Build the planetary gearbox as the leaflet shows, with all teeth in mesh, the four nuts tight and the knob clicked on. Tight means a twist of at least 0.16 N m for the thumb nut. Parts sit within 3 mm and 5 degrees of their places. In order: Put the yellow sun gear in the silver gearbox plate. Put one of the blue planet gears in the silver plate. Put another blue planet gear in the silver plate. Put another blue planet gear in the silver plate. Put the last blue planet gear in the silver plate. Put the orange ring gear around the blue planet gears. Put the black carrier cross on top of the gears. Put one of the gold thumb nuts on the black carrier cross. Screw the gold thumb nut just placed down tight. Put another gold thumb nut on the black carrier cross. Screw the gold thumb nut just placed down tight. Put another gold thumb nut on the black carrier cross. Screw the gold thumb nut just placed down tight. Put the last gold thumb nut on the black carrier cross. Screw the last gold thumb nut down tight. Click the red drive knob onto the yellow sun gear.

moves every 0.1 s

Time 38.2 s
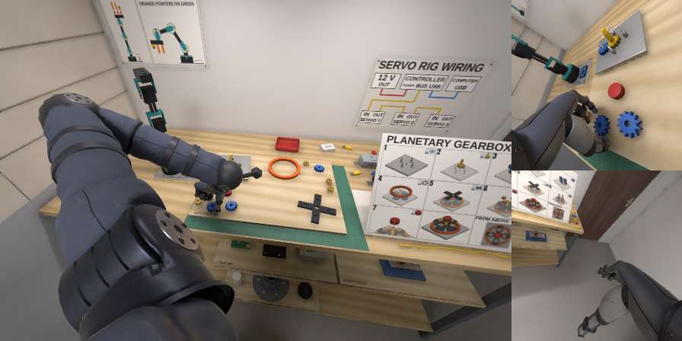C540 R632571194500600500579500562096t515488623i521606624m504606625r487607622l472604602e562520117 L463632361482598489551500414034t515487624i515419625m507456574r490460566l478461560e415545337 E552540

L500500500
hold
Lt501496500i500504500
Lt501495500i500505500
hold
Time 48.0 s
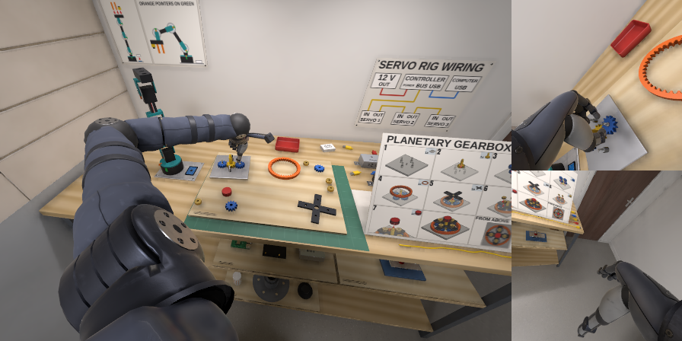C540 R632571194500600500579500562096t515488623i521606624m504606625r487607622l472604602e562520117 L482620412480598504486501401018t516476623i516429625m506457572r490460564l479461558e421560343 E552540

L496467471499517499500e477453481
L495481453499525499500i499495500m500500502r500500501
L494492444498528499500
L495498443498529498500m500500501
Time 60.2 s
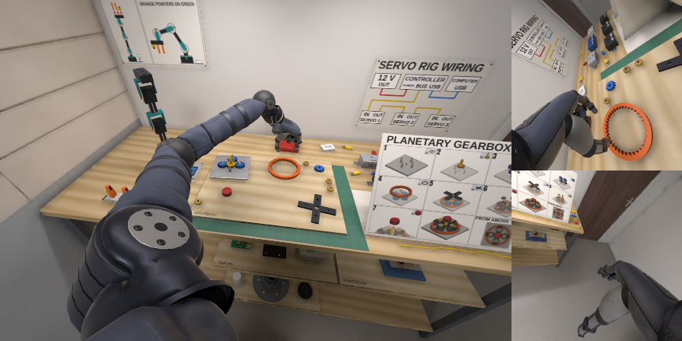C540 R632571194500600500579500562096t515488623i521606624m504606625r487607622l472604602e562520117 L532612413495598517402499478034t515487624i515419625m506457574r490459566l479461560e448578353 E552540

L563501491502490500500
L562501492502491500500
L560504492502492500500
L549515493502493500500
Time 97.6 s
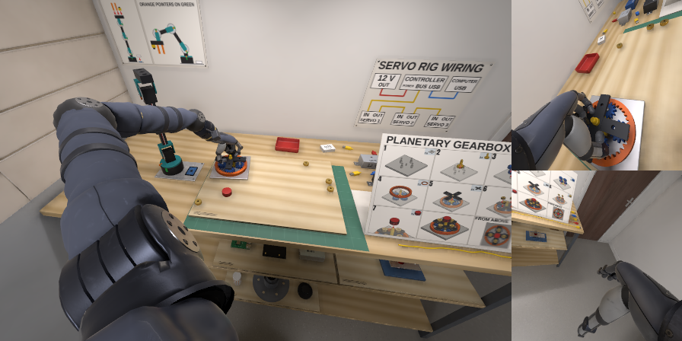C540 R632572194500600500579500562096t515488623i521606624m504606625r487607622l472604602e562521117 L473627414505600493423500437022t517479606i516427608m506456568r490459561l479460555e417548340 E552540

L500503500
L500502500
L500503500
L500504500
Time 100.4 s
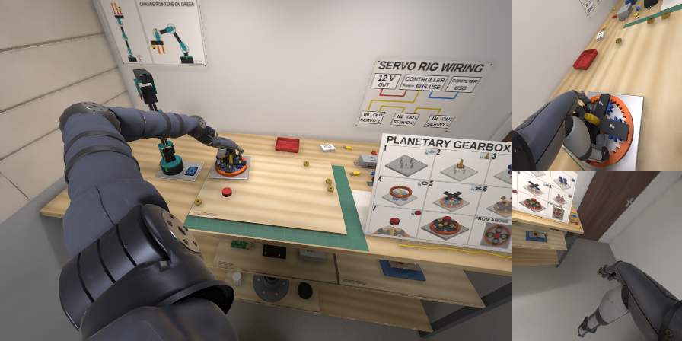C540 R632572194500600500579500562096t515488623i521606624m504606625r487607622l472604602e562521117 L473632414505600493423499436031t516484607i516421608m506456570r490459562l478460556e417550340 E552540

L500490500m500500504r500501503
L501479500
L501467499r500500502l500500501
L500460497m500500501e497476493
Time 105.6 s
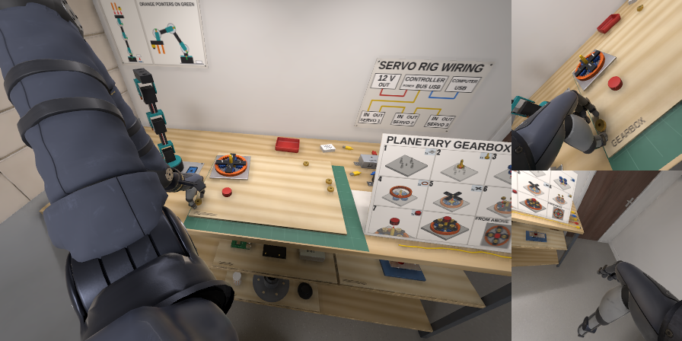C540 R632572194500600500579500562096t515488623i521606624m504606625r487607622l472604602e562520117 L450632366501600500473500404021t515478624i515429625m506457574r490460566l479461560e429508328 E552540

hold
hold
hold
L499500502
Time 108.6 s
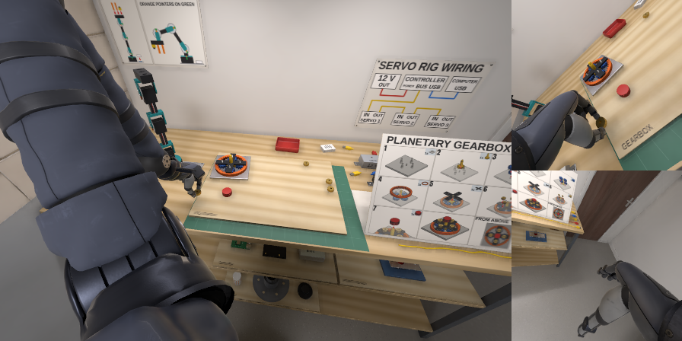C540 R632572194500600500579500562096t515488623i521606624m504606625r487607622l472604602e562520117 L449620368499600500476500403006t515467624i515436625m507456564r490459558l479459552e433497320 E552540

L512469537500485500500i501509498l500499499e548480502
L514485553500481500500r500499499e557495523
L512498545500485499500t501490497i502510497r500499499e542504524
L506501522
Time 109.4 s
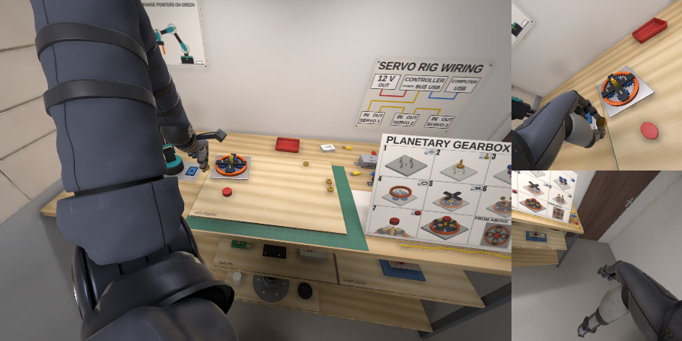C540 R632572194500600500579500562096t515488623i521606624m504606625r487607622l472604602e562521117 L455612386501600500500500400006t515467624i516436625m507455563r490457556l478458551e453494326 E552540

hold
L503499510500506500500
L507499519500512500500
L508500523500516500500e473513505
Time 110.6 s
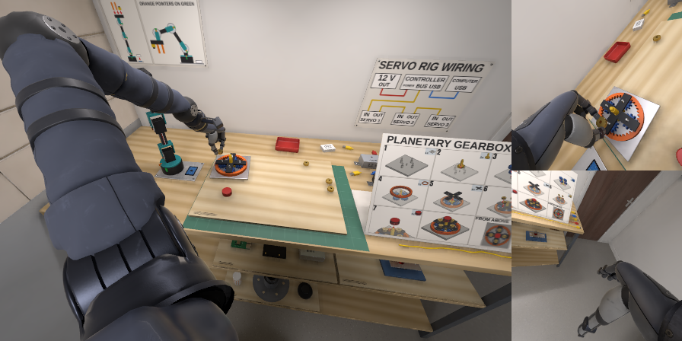C540 R632571194500600500579500562096t515488623i521606624m504606625r487607622l472604602e562521117 L464612412500600499452499412006t515467624i516436625m507455563r490457556l478458551e424517332 E552540

L502499505
hold
hold
hold
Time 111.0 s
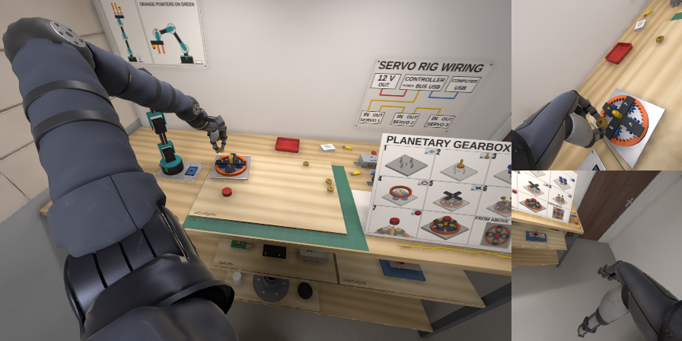C540 R632571194500600500579500562096t515488623i521606624m504606625r487607622l472604602e562521117 L464611414500600500452500412006t515467624i516436625m507455563r490457556l478458551e424518334 E552540

Le493507499
L500500500e487512498
Le486514498
Le487514498
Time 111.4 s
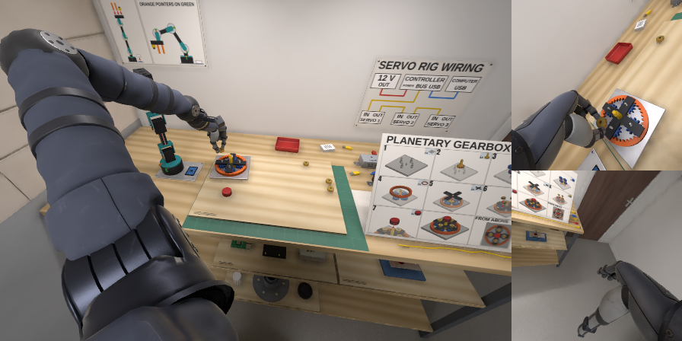C540 R632571194500600500579500562096t515488623i521606624m504606625r487607622l472604602e562521117 L464612414500600500452500412006t515467624i516436625m507455563r490457556l478458551e420522333 E552540

Le486516497
Le486517497
Le486519497
Le487519497
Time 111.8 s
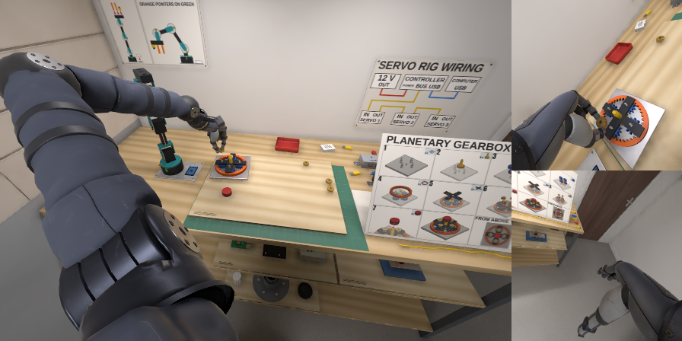C540 R632572194500600500579500562096t515488623i521606624m504606625r487607622l472604602e562521117 L464612414500600500452500412006t515467624i516436625m507455563r490457556l478458551e414529331 E552540

Le489519498
Le490519498
Le490519497
Le491521498
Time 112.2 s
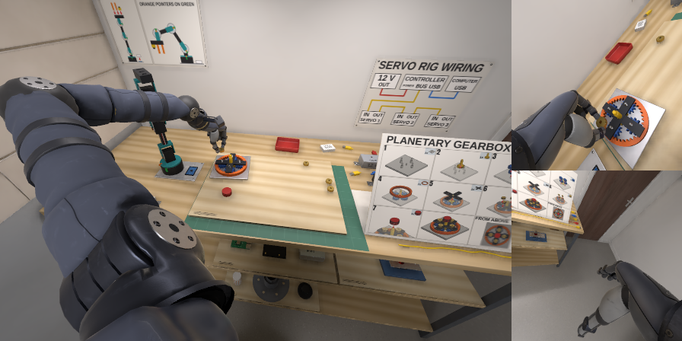C540 R632572194500600500579500562096t515488623i521606624m504606625r487607622l472604602e562521117 L464612414500600500452500412006t515467624i516436625m507455563r490457556l478458551e409537330 E552540

Le493520499
Lt502490497e494517498
Le495515498
Le496516499
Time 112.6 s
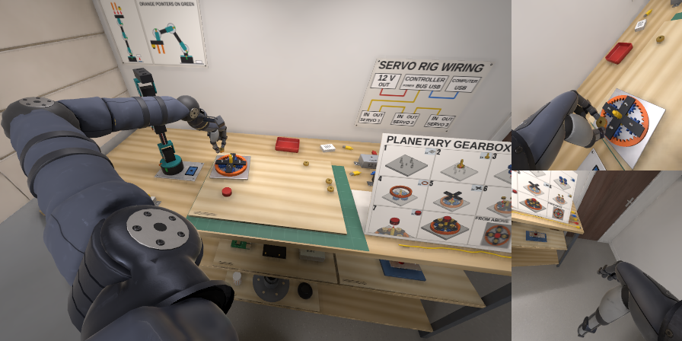C540 R632571194500600500579500562096t515488623i521606624m504606625r487607622l472604602e562521117 L464612413500600500452500412006t515467624i516436625m507455563r490457556l478458551e407545329 E552540

hold
hold
L500500500
hold
hold
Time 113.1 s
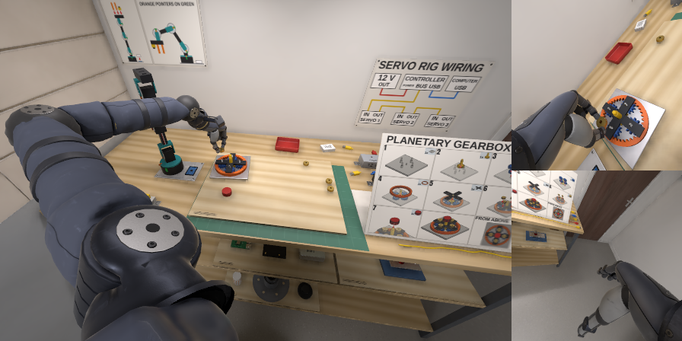C540 R632571194500600500579500562096t515488623i521606624m504606625r487607622l472604602e562520117 L464611414500600500452500412006t516467624i516436625m507455563r490457556l478458551e406547329 E552540

L500504500499486500500
L500508500499473500500
L501509500500467500500
L501508500501466500500
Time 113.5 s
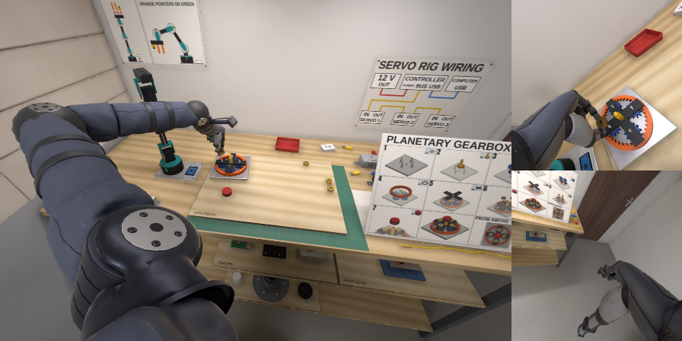C540 R632571194500600500579500562096t515488623i521606624m504606625r487607622l472604602e562520117 L464614413500600499482499402006t516467624i516436625m507455563r490457556l478458551e407547331 E552540

L500508501500466500500
L500509501500467500500
L500513500500475500500
L500515499500484500500
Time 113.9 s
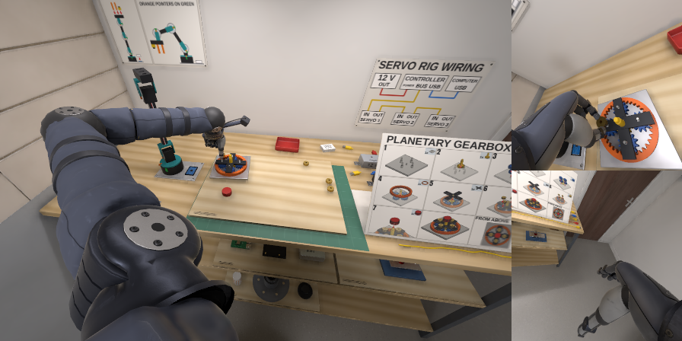C540 R632571194500600500579500562096t515488623i521606624m504606625r487607622l472604602e562520117 L464619414501600500529500404006t516467624i516436625m507455563r490457556l478458551e412551336 E552540

L499510499
L500504499500498500500
hold
hold
L499500501
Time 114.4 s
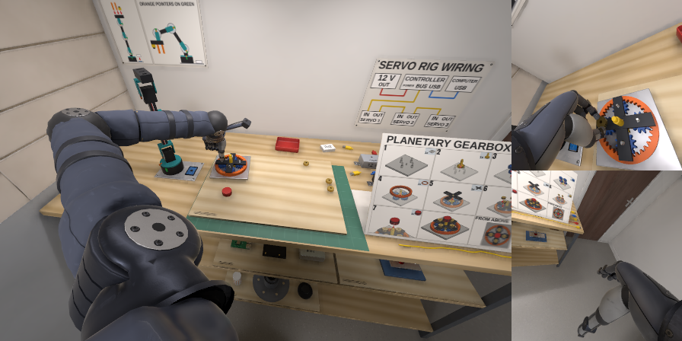C540 R632571194500600500579500562096t515488623i521606624m504606625r487607622l472604602e562520117 L464621413501600500532500405006t516467624i516436625m507455563r490457556l478458551e413552337 E552540

L497501501
L498503501
L499504500
L500505500
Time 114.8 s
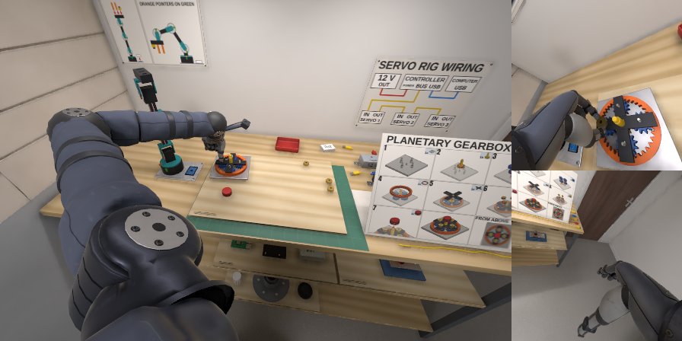C540 R632571194500600500579500562096t515488623i521606624m504606625r487607622l472604602e562521117 L463622414501600500532500405006t516467624i516436625m507455563r490457556l478458551e413552337 E552540

L500505499500502500500
L500503500500514500500
L500501501500528500500e489492489
L500501502500535500500
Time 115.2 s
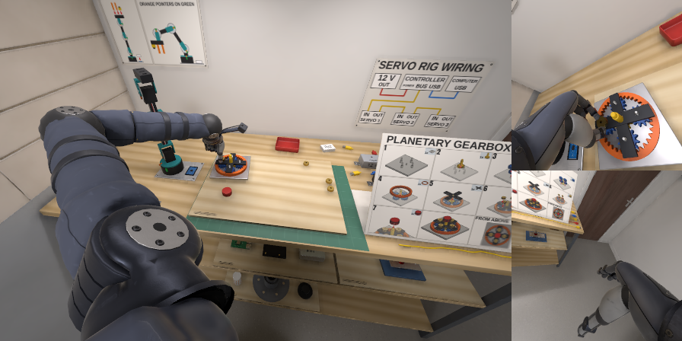C540 R632571194500600500579500562096t515488623i521606624m504606625r487607622l472604602e562521117 L463623414500600500519500402006t516467624i516437625m507455563r490457556l478458551e411550335 E552540

L500501502500535500500
L500501501500533500500
L500501501500532499500
L500500501500522499500t499490497
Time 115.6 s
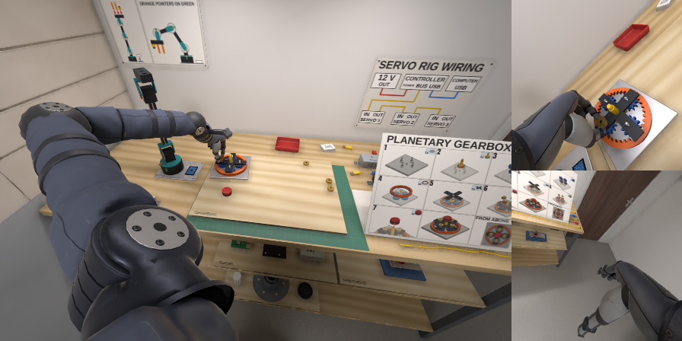C540 R632571194500600500579500562096t515488623i521606624m504606625r487607622l472604602e562520117 L463623415500600499464499407005t516467624i515437625m507455563r490457556l478458551e409547332 E552540

L500500500500510500500
hold
hold
Lt501491497i502509497
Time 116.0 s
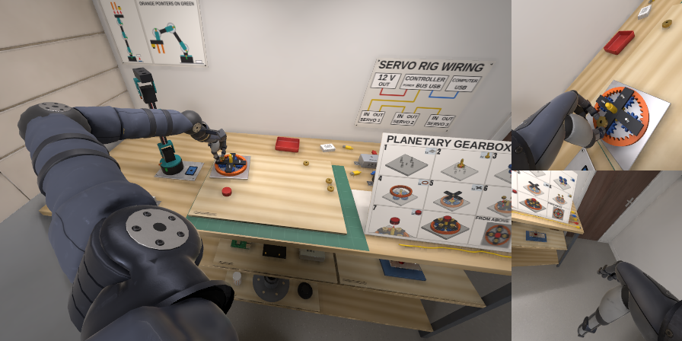C540 R632571194500600500579500562096t515488623i521606624m504606625r487607622l472604602e562520117 L463623415500600499456500410005t515466624i515437625m507455563r490457556l478458551e409547332 E552540

Lt501496499i501504499
Lt500501500i500499500
Lt500502500i500498500
Lt500503500i500497500
Lt500504500i500497500
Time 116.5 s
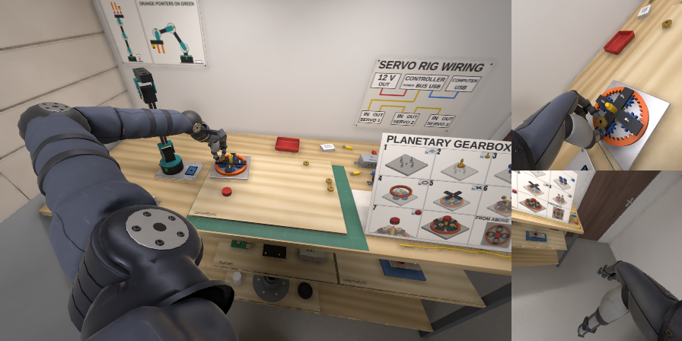C540 R632571194500600500579500562096t515488623i521606624m504606625r487607622l472604602e562520117 L463623415500600499456499410009t515468624i516434625m507455563r490457556l478458551e409547332 E552540

Li500497500
Lt500504500i500499500m500501503r500502502l500501502
Lt500503500m500501507r500502504l501502503
L502501499500492500500t500503500m500502507r500502507l501502505
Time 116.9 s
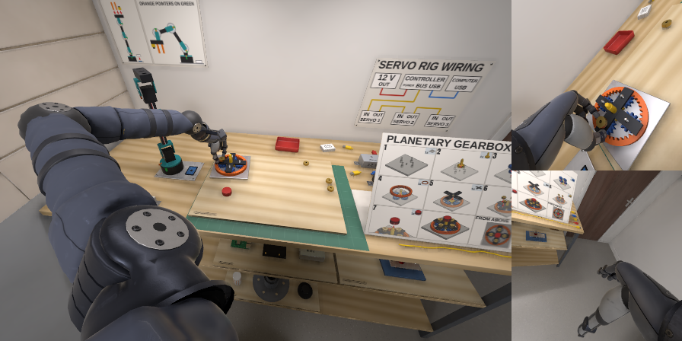C540 R632571194500600500579500562096t515488623i521606624m504606625r487607622l472604602e562520117 L463623415500600499456499410014t515473624i516432625m507456566r490459558l478459553e409547332 E552540

L505503498500481500500i499500500m500500506l500501503
L506503498500474500500m500500505
L504501500501473500500m500500502r500500502l500500502
L508499505501480500500m500500502r500500502
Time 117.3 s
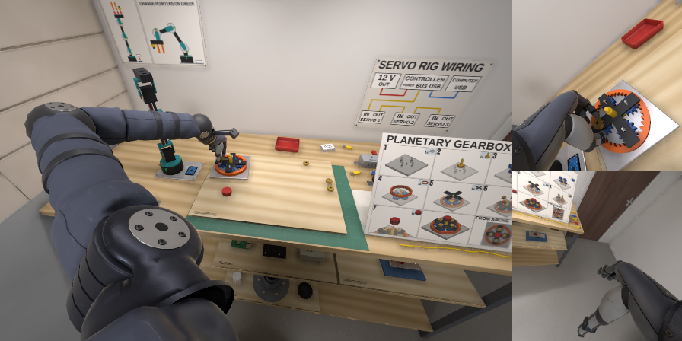C540 R632571194500600500579500562096t515488623i521606624m504606625r487607622l472604602e562520117 L465624414500600500487500401015t515475624i515432625m507457573r490459564l478461556e410548334 E552540

L515500511500491500500r500500502
L509501511l500500502
L497500506
L488499502
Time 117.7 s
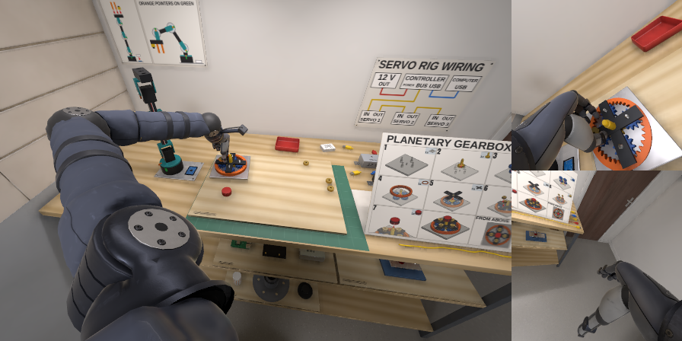C540 R632571194500600500579500562096t515488623i521606624m504606625r487607622l472604602e562520117 L468624417500600499495499400016t516476624i515432625m507457573r490459565l478461559e413551337 E552540

L484499501l501500501
L483500503t496498500
L481501505t493496499
R499499502 L484501495t493492499e491495491
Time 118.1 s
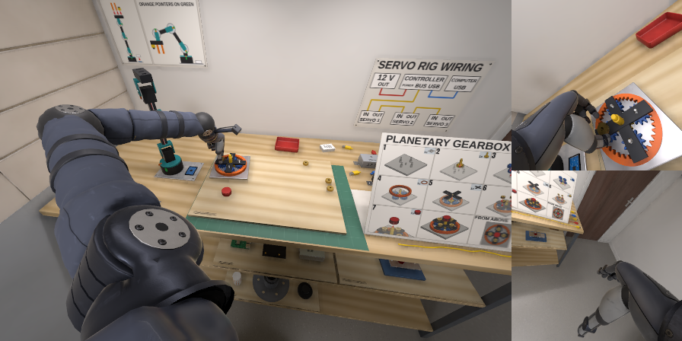C540 R632571194500600500579500562096t515488623i521606624m504606625r487607622l472604602e562520117 L462624418500600499495499400023t517482625i515432625m507457573r490459566l479461560e411550336 E552540

L491500479t495489498
R500500500 L501500476t500497500
R501501498 L509499485
L514500495t502502500
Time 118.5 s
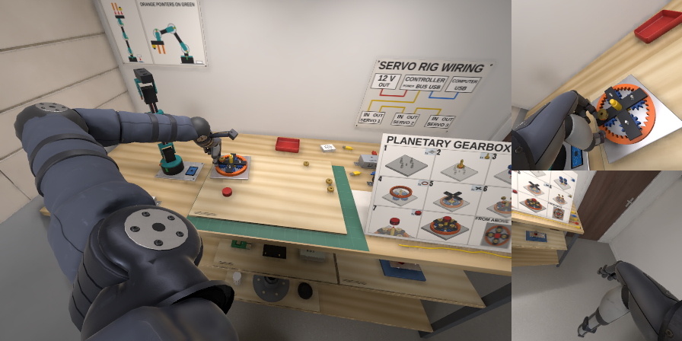C540 R632572195500600500579500562096t515488623i521606624m504606625r487607622l472604602e563521117 L461625411500600500495500400014t513473624i514431625m507457573r490459566l479461560e408547332 E552540

L516501498500500500500
L519501498t501501500i501504500
L519500497i502508499
L514500506i502511499
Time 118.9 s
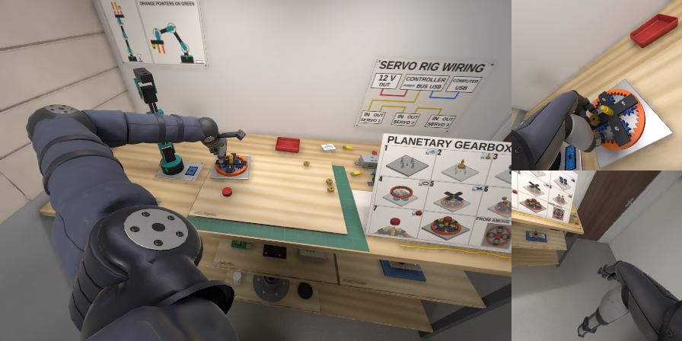C540 R632571194500600500579500562096t515488623i521606624m504606625r487607622l472604602e563521117 L467625410500600500496500400019t515475624i514425626m507457574r490459566l479461560e410549333 E552540

L507500521i502511498
L498500523i500502500
L491501512i499498500
L486499503
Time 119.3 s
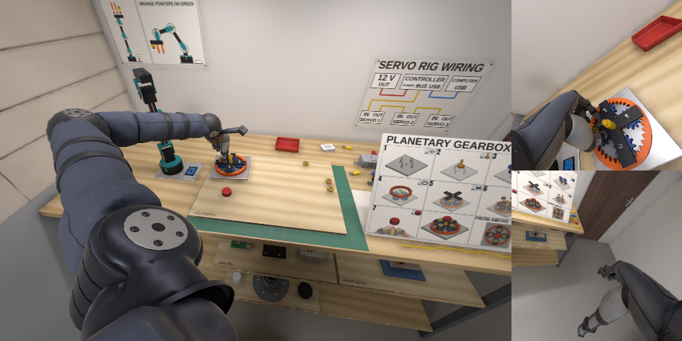C540 R632571194500600500579500562096t515488623i521606624m504606625r487607622l472604602e562520117 L468625417500600499495500400016t517476625i515434625m507457574r490459566l479461560e413552336 E552540

R500500499 L483499501
L482500503
L482501505t493495499
L486501494t493491499
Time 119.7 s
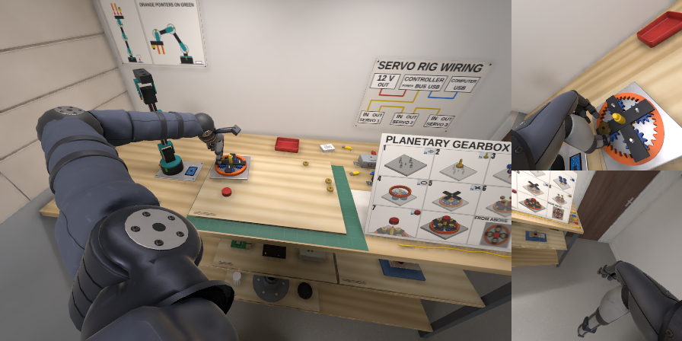C540 R632572195500600500579500562096t515488623i521606624m504606625r487607622l472604602e562521117 L461625418500600500495500400021t516481625i515432625m507457574r490459566l479461560e411550335 E552540

L495500477t496490498
R500500498 L505499475t500498500
L510498487t502501500
R500500500 L512500496
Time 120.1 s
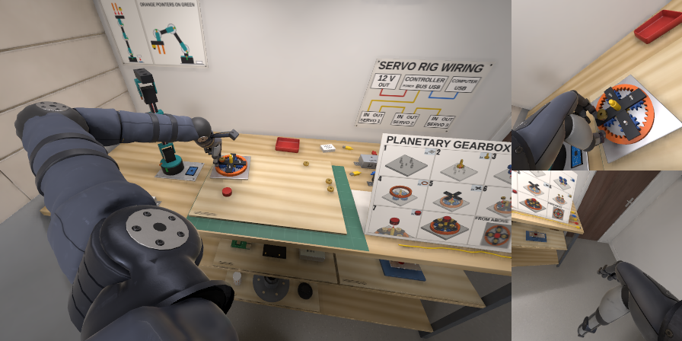C540 R632571194500600500579500562096t515488623i521606624m504606625r487607622l472604602e562521117 L461624411499600500496500400015t513473624i514430625m507457574r490459566l479461560e408547332 E552540

L516501499t502502500i501502500m499500501
L519501498i502505500
L519500496i502508499
L514500506i502511499
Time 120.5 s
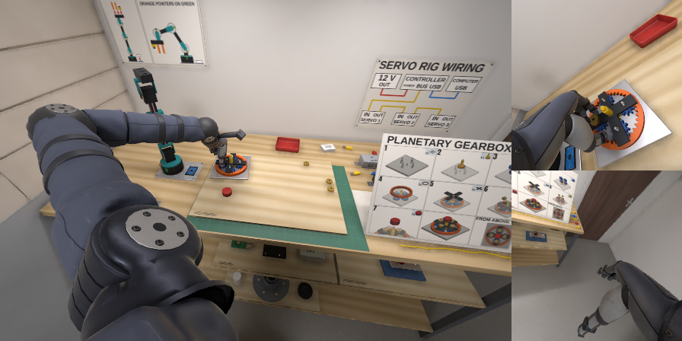C540 R632571194500600500579500562096t515488623i521606624m504606625r487607622l472604602e562520117 L467625410500600500496500400018t515475624i515426626m506457574r490459566l479461560e410549334 E552540

L506500522i501510498
L498501523i500501500
L492501512i499498500
R500500500 L486499502
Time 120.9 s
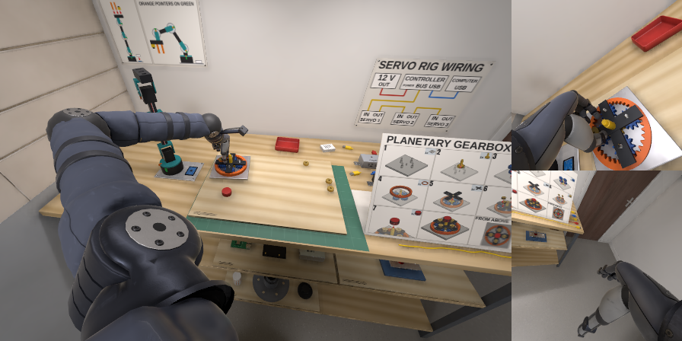C541 R632571194500600500579500562096t515488623i521606624m504606625r487607622l472604602e562520116 L468625417500600500495500400015t516476624i516433625m506457574r490459566l479461560e413552336 E552540

L483498500
R500500500 L482500503t495498500
L483500506t493496500
L487500496t493492499
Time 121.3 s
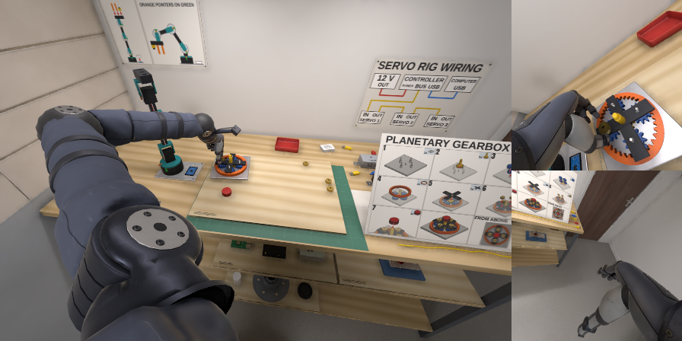C540 R632572195500600500579500562096t515488623i521606624m504606625r487607622l472604602e562521117 L462625418500600500495500400022t518481625i515432625m506457575r490459566l479461560e411550335 E552540

L495500479t497491499
R500500498 L505500476t501498499
L510499486t502501500
L513500495
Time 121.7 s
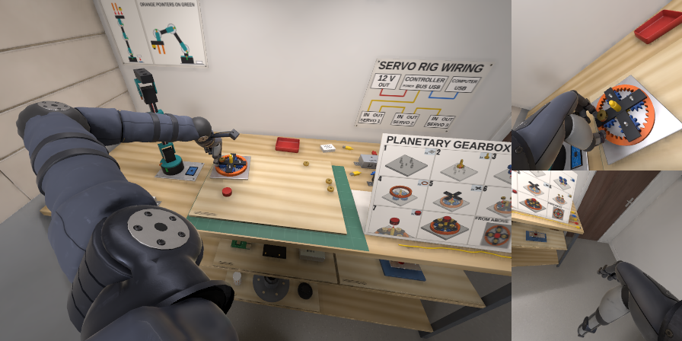C540 R632571194500600500579500562096t515488623i521606624m504606625r487607622l472604602e562521117 L461625411500600500496500400015t514473624i514429625m506457575r490459566l479461560e409547332 E552540

L516501498
L519500497
L518501496i502509499
L512501506i502511499
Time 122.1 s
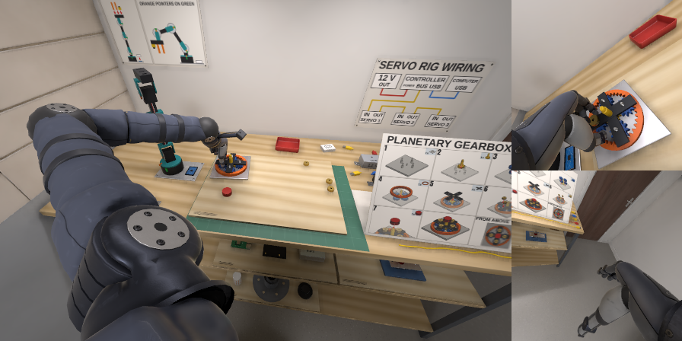C540 R632571194500600500579500562096t515488623i521606624m504606625r487607622l472604602e562521117 L468625410500600500496500400017t515474624i515427626m506457575r490459566l479461560e410549334 E552540

L504499523i501509499
L497499524i500501500
L491501511i499498500
R500500500 L486499502i499497500
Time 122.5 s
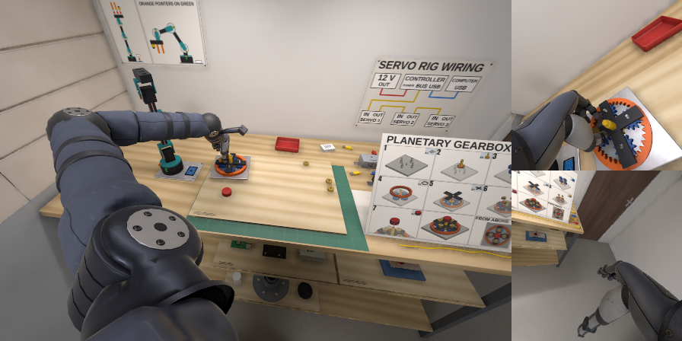C541 R632571194500600500579500562096t515488623i521606624m504606625r487607622l472604602e562521116 L468625417500600500495500400015t517476625i516434625m506457575r490459566l479461560e413552336 E552540

L483499500
L482500503
R499499502 L483501506t494495499
L487501496t494492499e492497492
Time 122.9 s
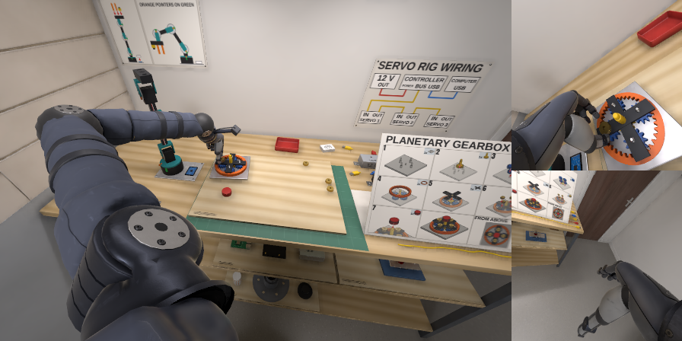C540 R632572195500600500579500562096t515488623i521606624m504606625r487607622l472604602e562521117 L462625418500600500495500400022t517481625i515432625m506457575r490459566l479461560e411550335 E552540

L494501479t497491499
R500501498 L503499476t500498500
L510498486t502501500
L514500496
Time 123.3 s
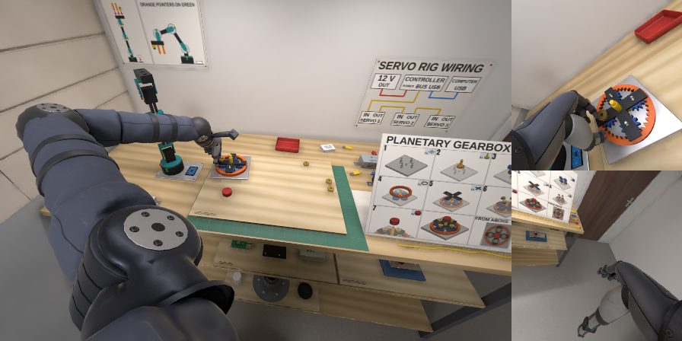C540 R632572194500600500579500562096t515488623i521606624m504606625r487607622l472604602e562521117 L461625412500600500496500400013t513473624i515432625m506457575r490459566l479461560e408548332 E552540

L517501499i500501500
R501500501 L518500498i501504500
L517500496i502507500
L513500506i502509499
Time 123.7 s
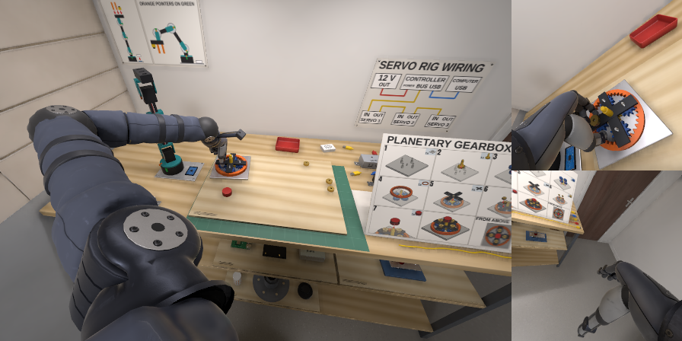C540 R632572194500600500579500562096t515488623i521606624m504606625r487607622l472604602e562521117 L467625411500600500496500400017t515474624i515427626m506457575r490459566l479461560e410549334 E552540

L507500522i501509499
L499501524i500502499
L492502512i499499500
R500500500 L486500502
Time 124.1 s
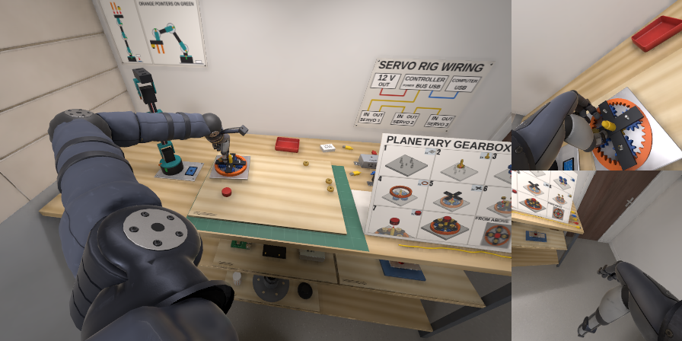C540 R632572194500600500579500562096t515488623i521606624m504606625r487607622l472604602e562521117 L468625417500600500495500400014t516475624i516434625m506457574r490459566l479461560e413552337 E552540

L484499500
L486500501t495499500i500499500
Lt492497499
L494501502t491494499
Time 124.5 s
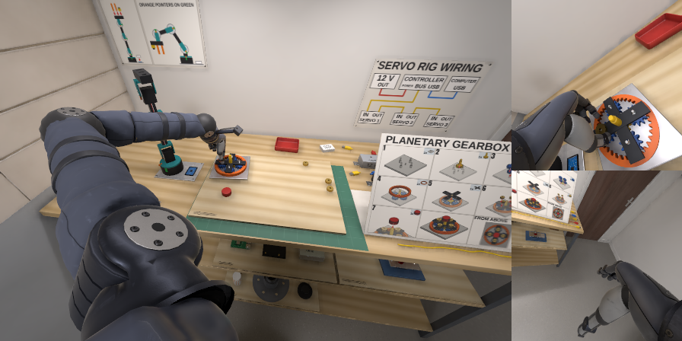C540 R632572195500600500579500562096t515488623i521606624m504606625r487607622l472604602e562521117 L464625418500600500495500400021t520481625i515432625m506457575r490459566l479461560e412551336 E552540

Lt491491498
Lt493489498
L500499502t497489498
R500500500 Lt500489498
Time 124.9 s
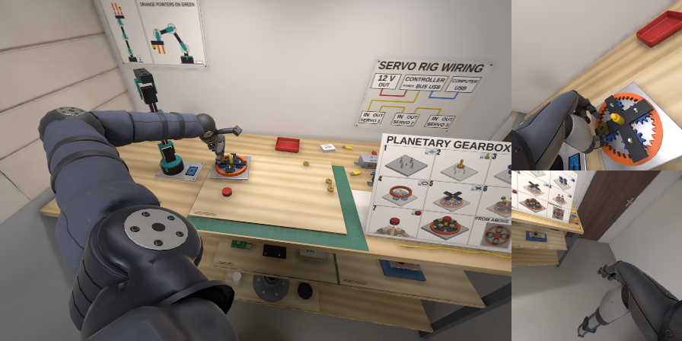C540 R632572195500600500579500562096t515488623i521606624m504606625r487607622l472604602e563521117 L463625418500600500495500400019t510479624i516432625m506457575r490459566l479461560e412551336 E552540

hold
Lt504489499
Lt505489499
Lt506489499
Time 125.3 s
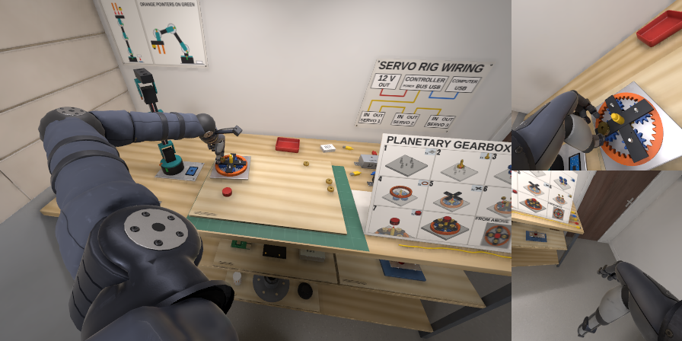C540 R632572194500600500579500562096t515488623i521606624m504606625r487607622l472604602e563521117 L463625418500600500495500400017t509476624i516432625m506457575r490459566l479461560e412551336 E552540

Lt507489498
Lt508489498
L499499504t508489498
L494499505t509489498
